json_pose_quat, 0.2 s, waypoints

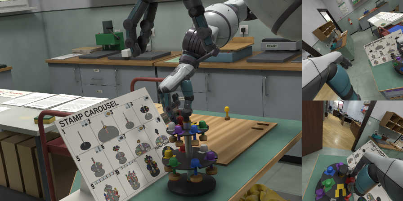R 647 209 209, -12 13 -98, 71 70 0, 6, tips 21 39 153, 24 75 155, 9 56 78. L 511 605 489, 0 0 -100, -100 0 0, 119, tips 21 14 152, 30 -130 154, 6 -130 154. Base. Camera 241 1377 590, 38 -89 -25, -93 -37 -10
{"right": {"position": [0.647, 0.209, 0.209], "rotation": [0.082, -0.384, -0.919, -0.037], "gripper": 0.006, "thumb": [0.021, 0.039, 0.153], "index": [0.024, 0.075, 0.155], "middle": [0.009, 0.056, 0.078]}, "left": {"position": [0.511, 0.605, 0.489], "rotation": [0.001, 0.707, -0.707, -0.001], "gripper": 0.119, "thumb": [0.021, 0.014, 0.152], "index": [0.030, -0.130, 0.154], "middle": [0.006, -0.130, 0.154]}, "base": [0.000, 0.000, 0.000]}

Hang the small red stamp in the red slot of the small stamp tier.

{"right": {"position": [0.646, 0.211, 0.208], "gripper": 0.000, "thumb": [0.022, 0.043, 0.152], "index": [0.025, 0.072, 0.154]}}
